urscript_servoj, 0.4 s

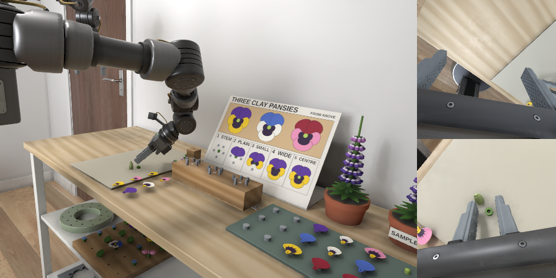R joints 86 26 -119 73 -43 51 -158, 515 -146 45, -42 60 -68, 82 57 0, 26. L joints 125 18 -120 82 -78 35 168, 582 214 316, 0 0 -100, 34 -94 0, 110. Torso joints 709. Base. Camera -183 -893 399, 81 53 -26, 56 -82 6
servoj([1.5056, 0.4625, -2.0797, 1.2703, -0.7591, 0.8818, -2.7619]) # right
rq_move(194) # right
servoj([2.1798, 0.3218, -2.0996, 1.4306, -1.3548, 0.6104, 2.9316]) # left
rq_move(0) # left
set_torso([0.709])
set_base([0.000, 0.000, 0.0000])

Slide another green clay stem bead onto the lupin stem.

servoj([1.4723, 0.4444, -2.0954, 1.2305, -0.7384, 0.8829, -2.7798]) # right
set_base([0.000, 0.000, -0.0001])
